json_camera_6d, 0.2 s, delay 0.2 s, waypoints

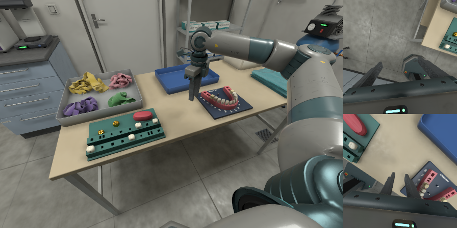R 111 -89 685, 0 71 70, 62 -55 56, 35. L -553 138 223, 0 72 69, 68 -50 53, 128. Base. Head -28 44. Camera 520, 0 -72 -69
{"right": {"position": [0.111, -0.089, 0.685], "rotation": [-0.785, -0.432, 0.444, 0.619, -0.550, 0.560], "gripper": 0.035}, "left": {"position": [-0.553, 0.138, 0.223], "rotation": [-0.731, -0.471, 0.494, 0.683, -0.504, 0.529], "gripper": 0.128}, "base": [0.000, 0.000, 0.000], "head": [-0.481, 0.764]}

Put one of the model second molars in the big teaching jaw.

{"right": {"position": [0.011, -0.041, 0.634], "rotation": [-0.914, -0.285, 0.289, 0.406, -0.635, 0.657], "gripper": 0.035}, "left": {"position": [-0.553, 0.139, 0.224], "rotation": [-0.731, -0.471, 0.494, 0.683, -0.505, 0.528], "gripper": 0.128}, "base": [0.000, 0.000, 0.000], "head": [-0.480, 0.763]}
